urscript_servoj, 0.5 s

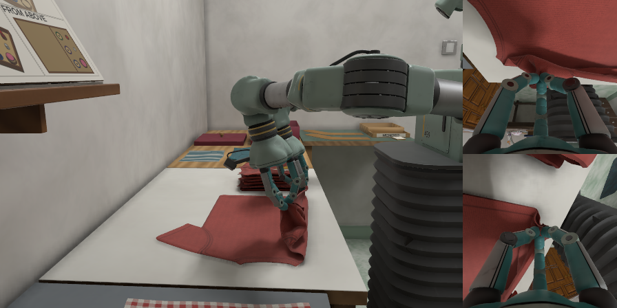R joints 92 28 -96 98 -106 110 48, 427 -108 48, -34 2 -94, -91 26 33, 2, tips 0 -8 147, 7 6 147, -9 4 146. L joints 101 32 -103 87 -106 116 -46, 490 186 94, -28 1 -96, 48 -87 -15, 0, tips 0 8 146, 6 -6 147, -6 0 144. Torso joints 248. Base. Camera 534 1020 368, 8 -98 -20, -100 -8 -2
servoj([1.5975, 0.4883, -1.6757, 1.7033, -1.8548, 1.9201, 0.8400]) # right
rq_move(252) # right
set_thumb([0.000, -0.008, 0.147]) # right
set_index([0.007, 0.006, 0.147]) # right
set_middle([-0.009, 0.004, 0.146]) # right
servoj([1.7621, 0.5591, -1.7921, 1.5110, -1.8582, 2.0176, -0.7998]) # left
rq_move(255) # left
set_thumb([0.000, 0.008, 0.146]) # left
set_index([0.006, -0.006, 0.147]) # left
set_middle([-0.006, 0.000, 0.144]) # left
set_torso([0.248])
set_base([0.000, 0.000, 0.0000])

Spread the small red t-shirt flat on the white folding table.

servoj([1.5848, 0.4543, -1.7062, 1.5861, -1.8152, 1.9587, 0.7345]) # right
rq_move(213) # right
set_thumb([0.000, 0.015, 0.132]) # right
set_index([-0.021, -0.013, 0.124]) # right
set_middle([0.017, -0.010, 0.126]) # right
servoj([1.7046, 0.4678, -1.8416, 1.2984, -1.8547, 2.0129, -0.9281]) # left
rq_move(214) # left
set_thumb([0.000, -0.014, 0.132]) # left
set_index([-0.021, 0.012, 0.123]) # left
set_middle([0.017, 0.010, 0.127]) # left
